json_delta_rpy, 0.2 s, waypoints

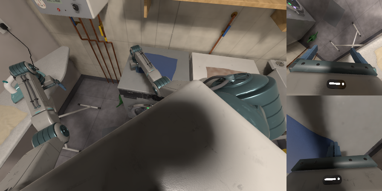R 687 -364 18, 0 -1 -100, 19 98 -1, 1. L 725 240 147, 0 0 -100, 0 100 0, 110. Camera 111 -37 743, 40 -28 -87, -56 -83 0

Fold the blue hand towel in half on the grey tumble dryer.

{"right": {"position": {"x": -25.2, "y": -21.0, "z": 41.8}, "rotation": {"roll": 0.0, "pitch": 0.1, "yaw": -10.9}, "grip": 0.03}, "left": {"position": {"x": -0.3, "y": -0.3, "z": 0.5}, "rotation": {"roll": 0.0, "pitch": -0.1, "yaw": 0.0}}}
